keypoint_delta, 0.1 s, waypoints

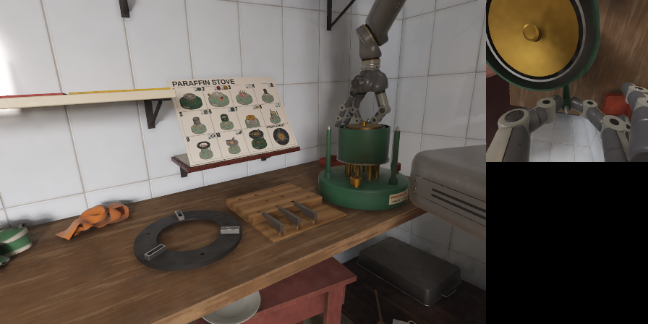R 424 132 933, 3 100 4, -60 -1 80, 7, tips 0 -17 175, 30 95 176, 0 13 177, -30 100 175. Base. Camera 355, -2 25 97, 100 6 0

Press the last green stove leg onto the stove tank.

R499502501497499505505499493t500519492i500500500m500471485r500500500 B500500500
